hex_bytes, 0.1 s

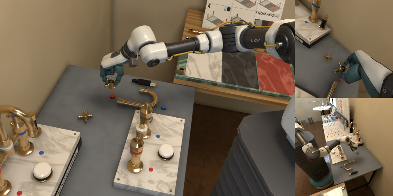R -70 773 895, 0 100 1, -99 0 12, 8, tips 15 31 124, 15 63 125, 6 45 62, -10 43 56, -22 42 51. Base. Camera 938, 6 69 73, 100 -8 0

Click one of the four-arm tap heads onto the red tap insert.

8DF7D178F80B805745FFF800800800800800800800800800800800800800800800800800800
